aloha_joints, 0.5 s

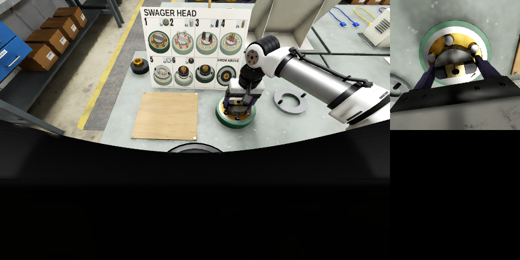R joints 93 106 -85 127 106 -85 36, 572 -178 44, 0 0 -100, 4 100 0, 91. Torso joints 520. Base. Head 0 63. Camera 233 0 483, 45 0 -89, 0 -100 0
[1.631, 1.844, -1.483, 2.215, 1.843, -1.478, 0.621, 0.83, 0.520, 0.000, 0.000, 0.000, -0.001, 1.099]

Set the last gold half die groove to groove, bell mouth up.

[1.631, 1.844, -1.483, 2.215, 1.843, -1.478, 0.621, 0.75, 0.520, 0.000, 0.000, 0.000, -0.001, 1.099]
